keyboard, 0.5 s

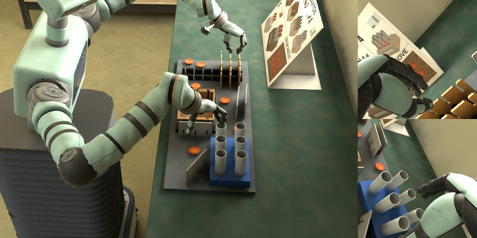R 56 931 968, 0 100 0, 89 0 45, 81, tips 13 -10 103, 18 89 104, 3 90 105. L 178 993 1412, 6 100 -1, -100 6 5, 12, tips 13 -27 105, 20 -51 105, 5 -52 105. Base. Camera 1146, -1 68 73, 100 2 0

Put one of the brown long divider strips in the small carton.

L> d21 f41 w21
